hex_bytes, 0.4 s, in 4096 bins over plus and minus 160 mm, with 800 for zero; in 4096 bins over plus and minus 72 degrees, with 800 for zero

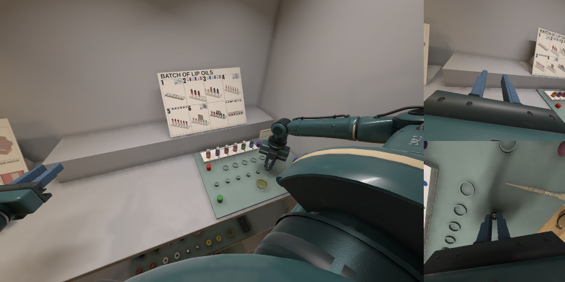R 265 496 452, 0 100 0, 86 0 -51, 12. L -435 290 251, -12 14 98, 99 0 13, 32. Base. Head -37 38. Camera 534, 0 61 79, 100 0 0

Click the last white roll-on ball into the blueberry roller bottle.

8687AB6B9801801713EF2800800800800800800B61800800800800800
